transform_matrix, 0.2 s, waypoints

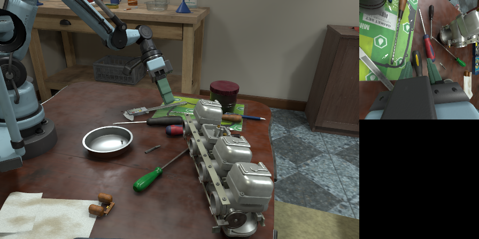R 403 -72 77, 11 -58 -81, -37 -78 51, 40. Camera 26 -741 424, 47 74 -48, 85 -52 3
matrix: 0.925 -0.366 0.106 0.403 -0.241 -0.778 -0.580 -0.072 0.295 0.511 -0.808 0.077; gripper: 0.040

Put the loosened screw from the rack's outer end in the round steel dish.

matrix: 0.867 -0.494 0.063 0.406 -0.377 -0.734 -0.564 -0.082 0.325 0.466 -0.823 0.093; gripper: 0.013
